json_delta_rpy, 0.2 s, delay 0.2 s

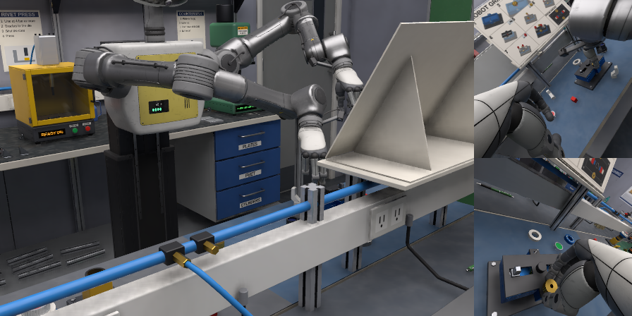R 633 145 85, 1 0 -100, 73 -68 0, 17, tips 16 33 134, 25 67 135, 7 66 135, -11 47 60. L 500 418 213, 0 0 -100, -94 34 0, 12, tips 16 -31 122, 18 -71 123, 7 -47 80, -11 -43 71. Camera 1452 -762 501, -76 59 -27, 62 79 -2

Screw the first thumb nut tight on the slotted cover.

{"right": {"position": {"x": 0.0, "y": 0.1, "z": 1.4}, "rotation": {"roll": 0.1, "pitch": 0.1, "yaw": -0.3}, "thumb": {"thumb_x": 0.0, "thumb_y": -9.6, "thumb_z": 2.0}, "index": {"index_x": 0.4, "index_y": 4.3, "index_z": 0.6}, "middle": {"middle_x": 0.0, "middle_y": 2.7, "middle_z": 1.0}}, "left": {"position": {"x": 0.1, "y": 0.0, "z": -0.1}, "grip": 0.11}}
